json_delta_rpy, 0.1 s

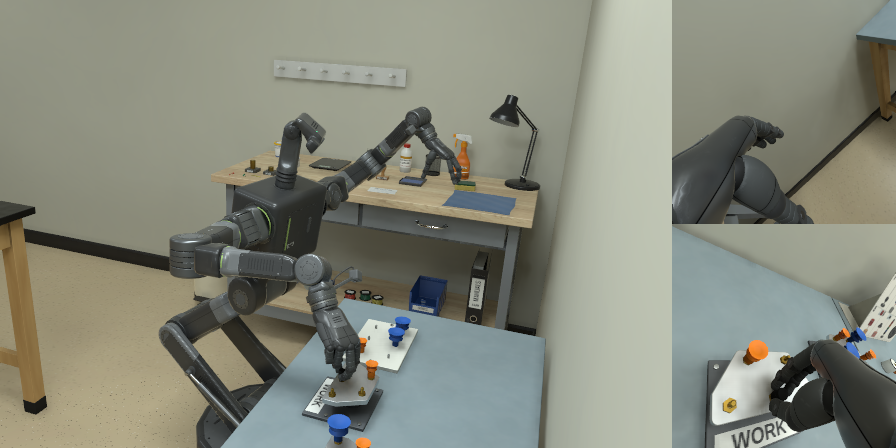R 562 -499 930, 0 0 -100, 91 -42 0, 9, tips 16 33 125, 24 56 126, 5 57 125, -10 43 56, -22 41 51. L 374 469 1128, 0 0 -100, -100 0 0, 96, tips 15 12 123, 21 -106 124, 4 -106 125, -13 -107 122, -28 -104 102. Base. Camera 1094 -1473 1635, -48 82 -32, 86 51 4

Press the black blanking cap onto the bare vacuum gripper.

{"right": {"position": {"x": 0.3, "y": 0.0, "z": 6.6}, "grip": 0.12, "thumb": {"thumb_x": 0.0, "thumb_y": -1.1, "thumb_z": 0.3}, "middle": {"middle_x": 0.0, "middle_y": 0.9, "middle_z": 0.2}}}
